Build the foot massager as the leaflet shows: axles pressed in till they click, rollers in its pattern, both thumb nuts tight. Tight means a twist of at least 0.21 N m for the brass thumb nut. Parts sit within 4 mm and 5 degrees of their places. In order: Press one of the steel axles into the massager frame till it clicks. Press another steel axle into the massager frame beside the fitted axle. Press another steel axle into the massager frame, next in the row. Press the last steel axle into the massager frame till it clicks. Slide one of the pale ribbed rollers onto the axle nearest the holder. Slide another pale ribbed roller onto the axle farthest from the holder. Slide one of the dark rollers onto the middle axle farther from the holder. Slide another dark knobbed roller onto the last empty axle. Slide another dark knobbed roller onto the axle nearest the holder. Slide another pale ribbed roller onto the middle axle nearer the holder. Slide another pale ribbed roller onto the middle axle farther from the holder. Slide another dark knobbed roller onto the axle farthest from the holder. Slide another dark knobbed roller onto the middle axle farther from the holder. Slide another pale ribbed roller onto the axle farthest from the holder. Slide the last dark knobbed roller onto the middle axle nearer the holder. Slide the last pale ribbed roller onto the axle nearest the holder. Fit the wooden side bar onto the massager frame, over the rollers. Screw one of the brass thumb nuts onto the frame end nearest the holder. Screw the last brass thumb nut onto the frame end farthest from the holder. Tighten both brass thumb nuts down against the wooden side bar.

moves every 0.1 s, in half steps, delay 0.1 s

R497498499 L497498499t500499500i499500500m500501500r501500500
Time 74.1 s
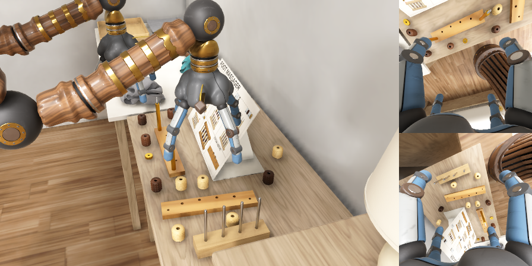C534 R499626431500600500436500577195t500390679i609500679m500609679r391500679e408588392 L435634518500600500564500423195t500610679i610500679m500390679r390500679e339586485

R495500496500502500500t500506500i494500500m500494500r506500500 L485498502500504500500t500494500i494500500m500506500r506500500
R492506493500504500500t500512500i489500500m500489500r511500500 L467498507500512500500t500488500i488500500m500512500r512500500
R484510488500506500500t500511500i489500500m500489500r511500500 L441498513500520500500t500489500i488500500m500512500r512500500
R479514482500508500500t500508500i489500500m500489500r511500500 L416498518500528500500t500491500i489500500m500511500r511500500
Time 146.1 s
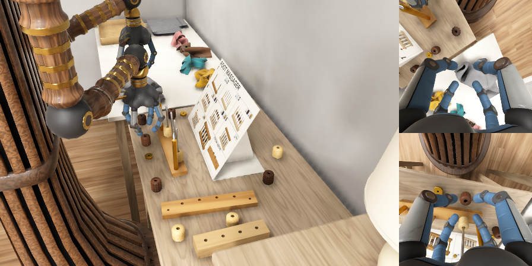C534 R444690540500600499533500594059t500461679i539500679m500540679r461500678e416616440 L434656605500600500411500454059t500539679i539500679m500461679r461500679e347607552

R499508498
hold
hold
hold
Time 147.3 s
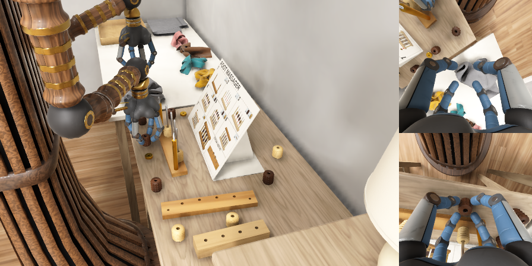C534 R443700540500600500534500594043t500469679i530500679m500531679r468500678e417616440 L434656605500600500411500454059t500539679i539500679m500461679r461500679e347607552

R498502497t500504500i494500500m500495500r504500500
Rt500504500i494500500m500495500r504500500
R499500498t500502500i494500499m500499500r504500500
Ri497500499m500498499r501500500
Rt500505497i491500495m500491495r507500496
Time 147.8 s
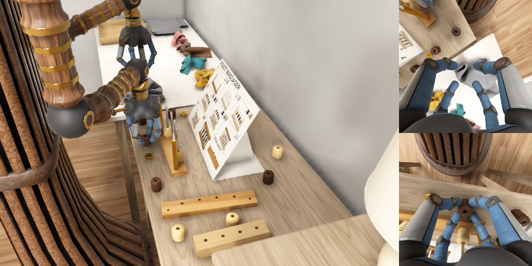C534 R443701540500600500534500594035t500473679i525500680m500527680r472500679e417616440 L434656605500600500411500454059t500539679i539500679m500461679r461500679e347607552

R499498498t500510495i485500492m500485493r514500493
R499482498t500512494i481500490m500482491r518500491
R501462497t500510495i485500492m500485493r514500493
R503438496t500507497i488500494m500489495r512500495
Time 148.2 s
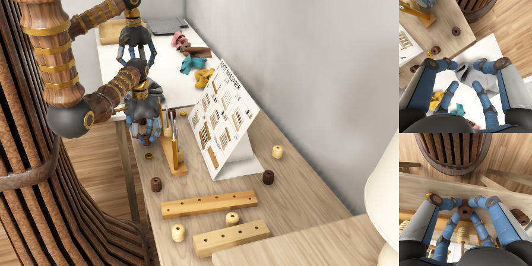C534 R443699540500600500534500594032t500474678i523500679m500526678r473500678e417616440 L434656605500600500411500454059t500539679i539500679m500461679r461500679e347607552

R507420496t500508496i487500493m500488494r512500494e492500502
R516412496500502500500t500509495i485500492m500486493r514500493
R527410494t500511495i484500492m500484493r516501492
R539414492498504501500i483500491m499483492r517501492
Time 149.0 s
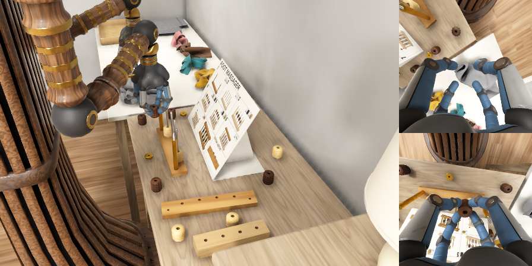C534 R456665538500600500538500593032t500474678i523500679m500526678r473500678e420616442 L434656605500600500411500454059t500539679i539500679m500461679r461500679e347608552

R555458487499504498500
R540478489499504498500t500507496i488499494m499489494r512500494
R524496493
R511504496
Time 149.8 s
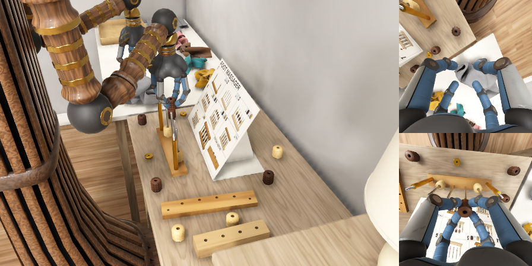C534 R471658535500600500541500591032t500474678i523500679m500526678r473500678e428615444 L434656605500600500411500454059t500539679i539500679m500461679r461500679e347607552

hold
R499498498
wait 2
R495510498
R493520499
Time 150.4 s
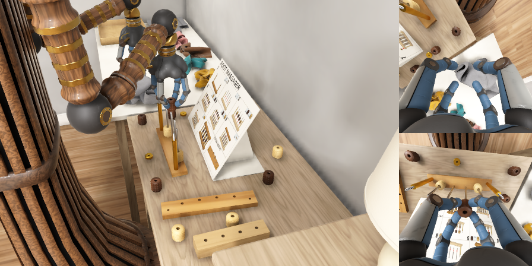C534 R471659535501600500542500591032t500474678i523500679m500526678r473500678e428615444 L434656605500600500411500454059t500539679i539500679m500461679r461500679e347607552

R495522498
R498522497
R498536497
R499554498
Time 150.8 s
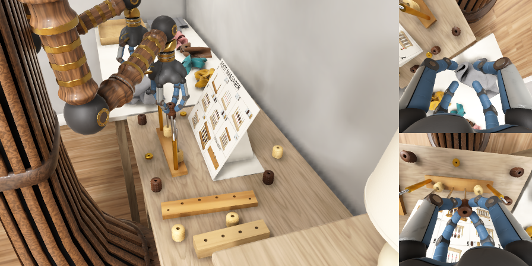C534 R470664536501600500542500591032t500474678i523500679m500526678r473500678e426615444 L434656605500600500411500454059t500539679i539500679m500461679r461500679e347607552

R499572498t500508496m499488495r514501493
R498582497t500510496i486499493m499487494r515501493
R498586497t500511495i484499492m499485493r517501492
R499584498i483499491m499484492r518501491
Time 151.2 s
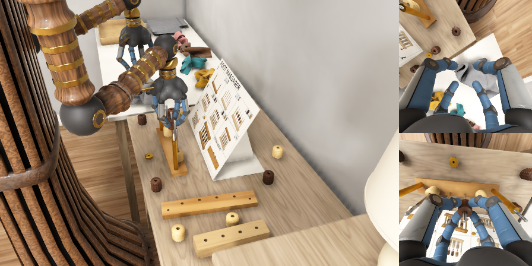C534 R470681535500600499542500591032t500474678i523500679m500526678r473500678e424616443 L434656605500600500411500454059t500539679i539500679m500461679r461500679e347607552

R499572498
R498554497
R498526497
R499506498
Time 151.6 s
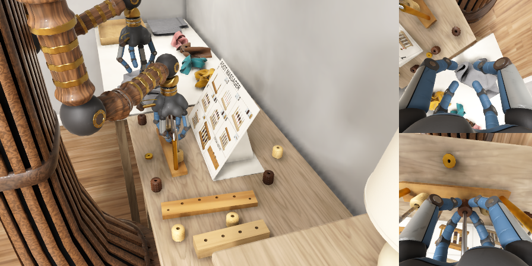C534 R470696535500600500541500591032t500474678i523500679m500526678r473500678e424616443 L434656605500600500411500454059t500539679i539500679m500461679r461500679e347607552

Rt500509496i486499493m499487494r515501493
Rt500507497i489499495m499489496r513501494
Rt500506498i491499496m499492497r510501496
R499500498t500502499i497500499m500497499r503500499
Rt500500499i500500499m500500499r499500500
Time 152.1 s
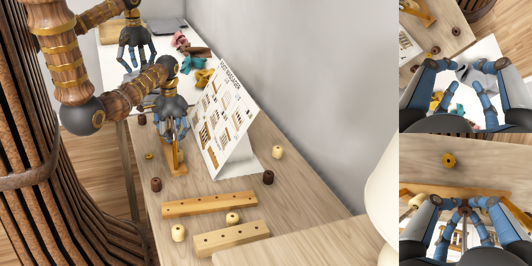C534 R470696535501600500541500591033t500474678i524500679m500526679r473500678e424616442 L434656605500600500411500454059t500539679i539500679m500461679r461500679e347607552

Rt500499499i501500499m500501499
R498498497t500498499i502500499m500502499r499500499
R498496497t500498500i502500500m500502500r498500500
R499492498t500494500i507500500m500506500r494500500
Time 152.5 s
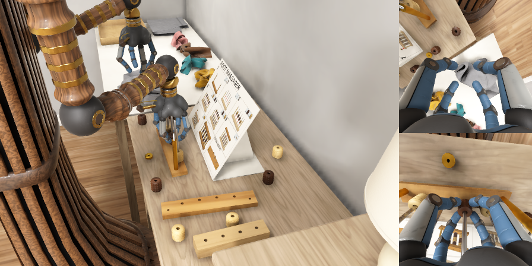C534 R470696535501600500541500591036t500472678i525500678m500528678r471500679e423616442 L434656605500600500411500454059t500539679i539500679m500461679r461500679e347607552

R499476498t500490500i513500500m500510500r489500500
R499454498t500491500r492500500
R499428498t500495501m500506501
R500408496
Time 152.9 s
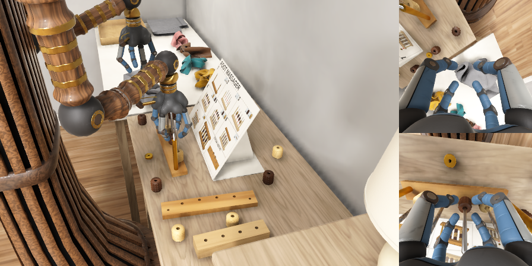C534 R470689535501600500541499591056t500462678i537500678m500537678r462500678e423616442 L434656605500600500411500454059t500539679i539500679m500461679r461500679e347607552

R505400484499500503500
R510404469499498503500
R520420450499496503500
R529440433500496504500
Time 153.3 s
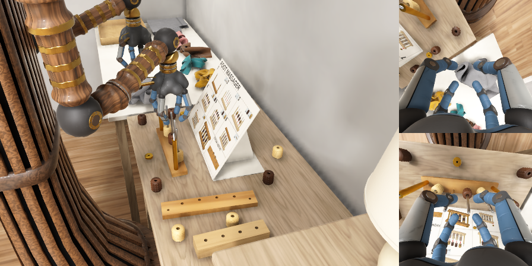C534 R471670532500600501541499591058t500461679i539500678m500539679r461500678e422616441 L434656605500600500411500454059t500539679i539500679m500461679r461500679e347607552

R540462416500494504500
R545480405500494504500
R551492403500494504500
R556498404502494503500
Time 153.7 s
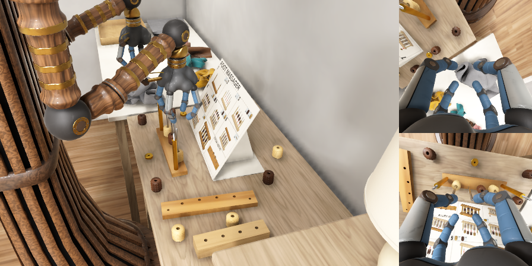C534 R479661515497600503537499593058t500461679i539500678m500539679r461500678e415616438 L434656605500600500411500454059t500539679i539500679m500461679r461500679e347607552

R562500406501492502500
R565500408503492501500
R565500413503494498500
R569500415505494497500
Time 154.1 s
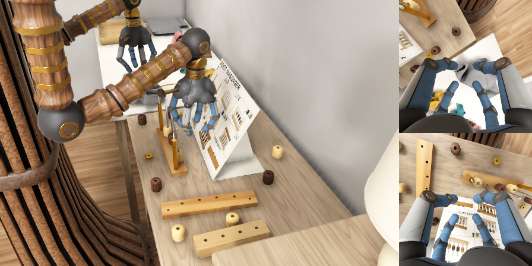C534 R493660495494600505531497595058t500461679i539500678m500539679r461500678e413616436 L434656605500600500411500454059t500539679i539500679m500461679r461500679e347608552

R574500419503494498500
R580500425502494499500
R585498431500494500500
R589498438500494500500
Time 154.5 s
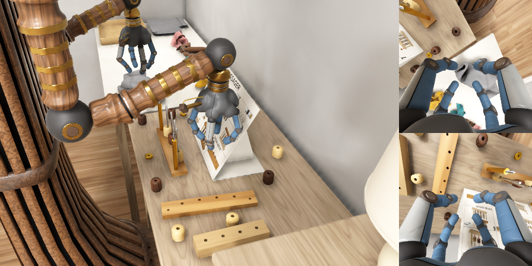C534 R510660478495599509527493596058t500461679i539500678m500539679r461500678e419616436 L433656605500600500411500454059t500539679i539500679m500461679r461500679e347607552

R592500448501492502500
R596500455501492502500
R600500466501494502500
R603504483501494502500
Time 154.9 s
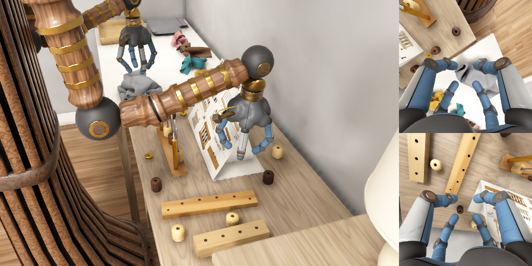C534 R531661466492599509521493597058t500461679i539500678m500539679r461500678e437615437 L434656605500600500411500454059t500539679i539500679m500461679r461500679e347607552

R598514502501494502500e600474494
R587520520503494501500e590470497
R563528538503496501500
R535536554503496501500
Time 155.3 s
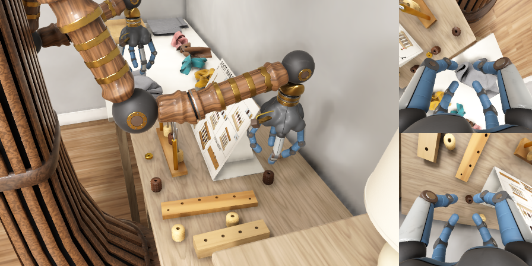C534 R552664466488599510516492598058t500461679i539500678m500539679r461500678e460609437 L434656605500600500411500454059t500539679i539500679m500461679r461500679e347607552

R505550557502496503500
R487564554501496506500
R481578540500498504500
R482584526499498503500
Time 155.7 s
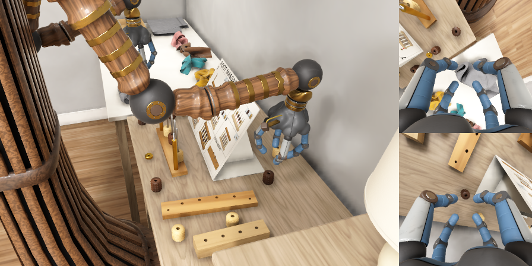C534 R556677479483598511513492599058t500461679i539500678m500539679r461500678e469605441 L434656605500600500411500454059t500539679i539500679m500461679r461500679e347607552

R488570511
R493548504
R496526500
hold
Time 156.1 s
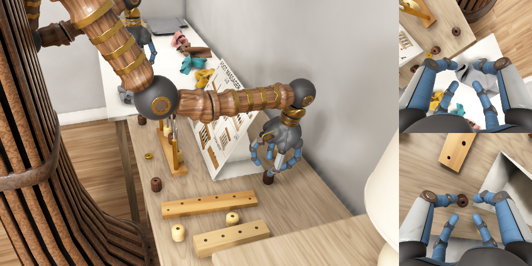C534 R554690481481598510513492599058t500461679i539500678m500539679r461500678e470604442 L434656605500600500411500454059t500539679i539500679m500461679r461500679e347607552

R497500499
R499500498
hold
hold
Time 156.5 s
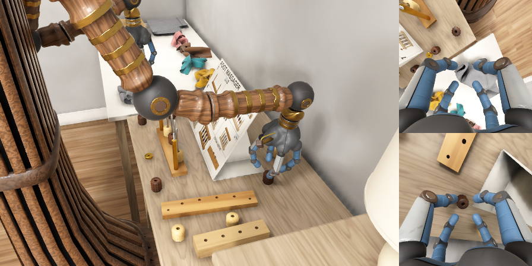C534 R554692481482598510513492599058t500461679i539500678m500539679r461500678e469604442 L434656605500600500411500454059t500539679i539500679m500461679r461500679e347607552

hold
R498508497t500505500i496500501m500494500r504500501
R497518495
R497524495t500505500i495500500m500494500r505500500
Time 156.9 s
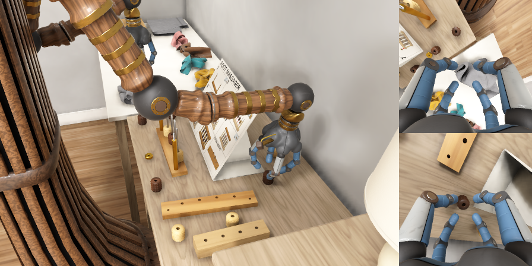C534 R554693481482598510513492599053t500464679i538500679m500536679r463500679e469604442 L434656605500600500411500454059t500539679i539500679m500461679r461500679e347607552

R498528497t500505500i494500500m500494500r506500500
R497526499t500505500i494500500m500494500r506500500
R497520499t500505500i494500500m500494500r506500500
R497512499t500505500i494500500m500494500r506500500
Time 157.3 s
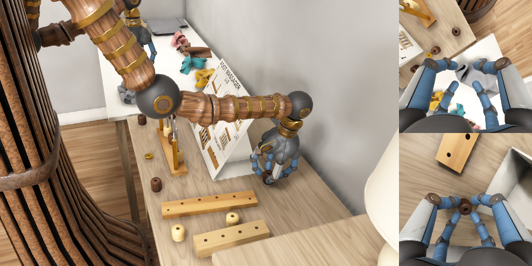C534 R554699481482598510513492599039t500470679i531500679m500529679r469500679e471604442 L434656605500600500411500454059t500539679i539500679m500461679r461500679e347607552

R497506499t500505500i494500500m500494500r506500500
Rt500500499i494500499m500498499r506500499
Rt500503499i495500498m500495498r505500498
Rt500508496i489500494m500488494r511500494
Rt500513495i483500491m500482491r517500491
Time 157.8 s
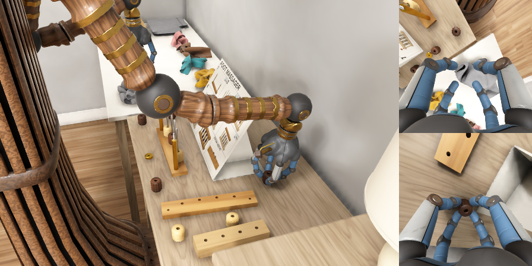C534 R554701481482598510513492599034t500473679i527500680m500526680r473500680e471604442 L434656605500600500411500454059t500539679i539500679m500461679r461500679e347607552

Rt500513494i482500490m500480490r519500490
R498496497
R496484493500502500500i483501491
R489470485
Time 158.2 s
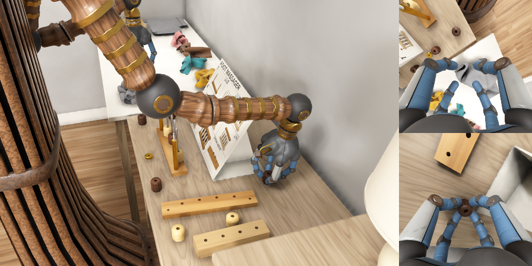C534 R554701481482598510513492599031t500474679i525499679m500525679r474500679e471604442 L434656605500600500411500454059t500539679i539500679m500461679r461500679e347607552

R474462466500504500500
R459458447500508500500
R443458436501510502500
R431458435501510502500
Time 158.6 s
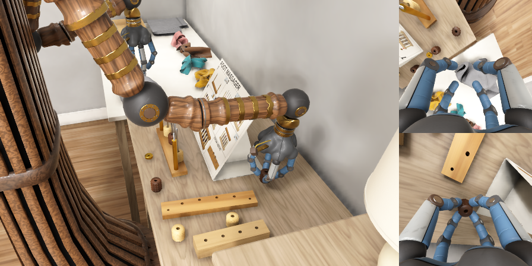C534 R547692472483598511518492598031t500474679i525500679m500525679r474500679e457610438 L434656605500600500411500454059t500539679i539500679m500461679r461500679e347607552

R421460446500510500500
R415460459498512501500
R409462480499512503500
R404462501499510503500
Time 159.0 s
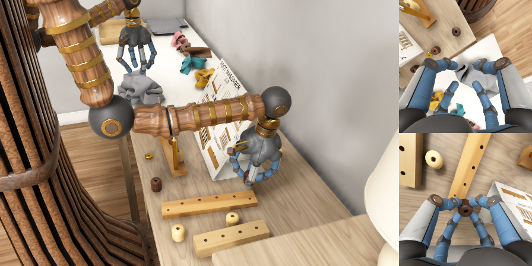C534 R530683462485598513526491596031t500474679i525499679m500525679r474500679e435615436 L434656605500600500411500454059t500539679i539500679m500461679r461500679e347607552

R407462523499510503500m500481490r518498490
R412462540499510503500
R419464555499510503500
R426464565499510503500
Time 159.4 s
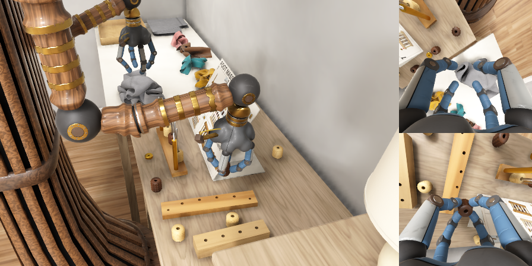C534 R513675466486598514533492594031t500474679i525500679m500525679r474500679e421616436 L434656605500600500411500454059t500539679i539500679m500461679r461500679e347607552

R432462571501512502500
R437462575501512502500
R440462577501510502500
R445462577501510502500
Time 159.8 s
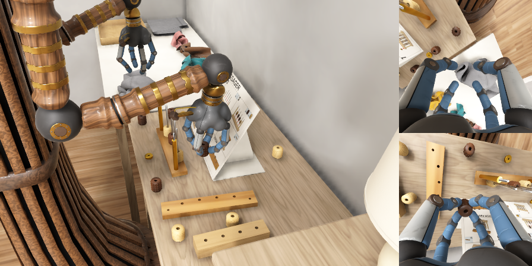C534 R496666484487598514543492590031t500474679i525499679m500525679r474500679e409615436 L434656605500600500411500454059t500539679i539500679m500461679r461500679e347607552

R447464581501510502500
R449466584504510503500
R450466583504512503500
R452470582503510501500
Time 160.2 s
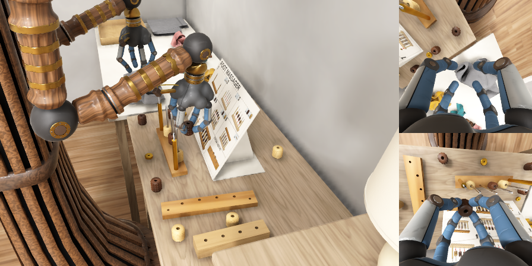C534 R485658503488598516550492586031t500474679i525499678m500525679r474500679e409615437 L434656605500600500411500454059t500539679i539500679m500461679r461500679e347607552

R457480579503510501500
R463490569503508501500
R475502549503506501500
R485514527503504501500
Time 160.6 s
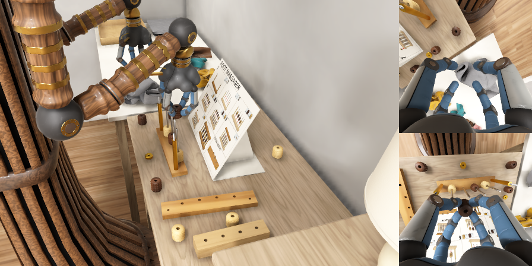C534 R477655518489598517556492583031t500474679i525499678m500525679r474500679e412615438 L434656605500600500411500454059t500539679i539500679m500461679r461500679e347607552

R494516510
R497512502
R498506497t500513493i484502492m501482490
R498502497
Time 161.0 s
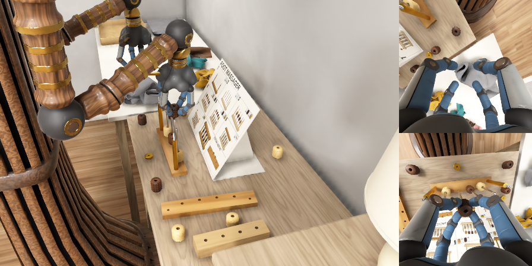C534 R475658522489598518557492582031t500474679i525499678m500525679r474500679e412615438 L434656605500600500411500454059t500539679i539500679m500461679r461500679e347607552

R499502498
hold
hold
hold
